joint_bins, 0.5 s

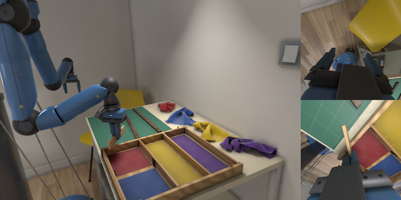R joints 3 -10 123 0 -112 -53, 360 -228 879, 1 1 -100, 77 -64 0, 7. L joints 69 18 95 0 -112 -1, 245 639 905, 0 1 -100, 92 -39 0, 94. Torso joints 713. Base. Camera 195 -1021 1286, 37 88 -31, 91 -41 -7

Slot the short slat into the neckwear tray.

168 136 121 129 126 147 0 128 128 128 128 128 128 255 128 128 128 128
